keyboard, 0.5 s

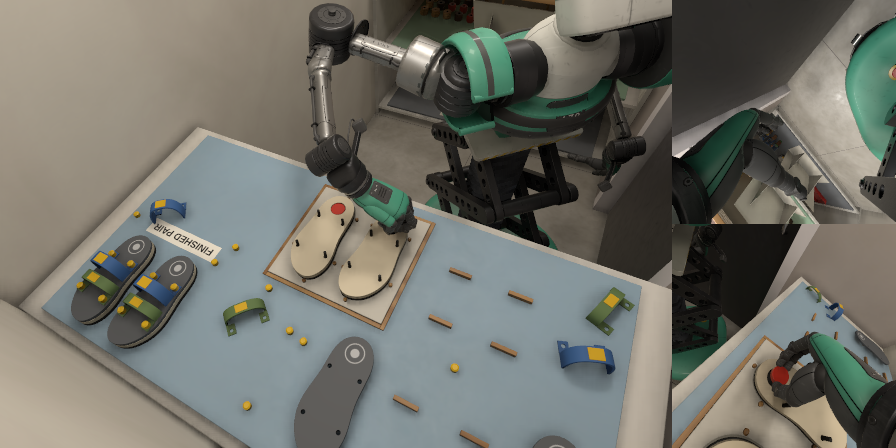R 43 695 489, 3 100 8, 93 0 -37, 23, tips 15 27 124, 23 65 125, 6 66 125, -10 43 56, -22 42 51. L 663 993 872, -37 61 70, -82 -57 7, 96, tips 15 12 123, 21 -106 124, 4 -106 125, -13 -107 122, -28 -104 102. Base. Camera 1596, -8 81 58, 99 10 0

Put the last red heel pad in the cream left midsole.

R> f4 w1 x15
